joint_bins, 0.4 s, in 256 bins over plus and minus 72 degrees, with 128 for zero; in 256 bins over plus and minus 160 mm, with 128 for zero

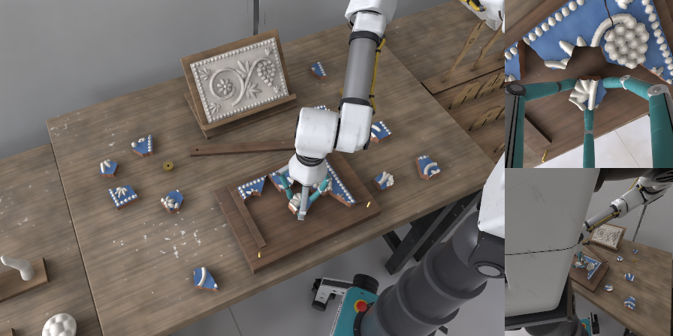R joints 73 36 -121 126 52 -67 -65, 354 -75 51, 0 0 -100, -97 23 0, 43, tips 0 -27 199, 25 14 199, -24 14 199. Torso joints 540. Base. Camera 264 446 997, 21 -50 -84, -92 -39 0

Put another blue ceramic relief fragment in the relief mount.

127 128 128 127 127 128 128 9 128 124 130 132 130 130 123 130 130 128 128 128 128
